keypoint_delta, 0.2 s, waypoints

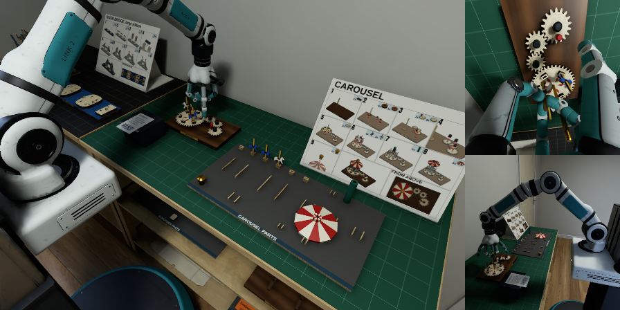R -115 535 956, -8 100 1, -99 -8 13, 3, tips 0 -9 132, 90 -30 145, 6 8 133, -6 8 132, -89 -29 145. Base. Camera 644, 1 65 76, 100 -1 0

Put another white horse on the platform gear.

R492516499496500503504501500t500507495i501500500m494494494r505493494l500500500 B500500500
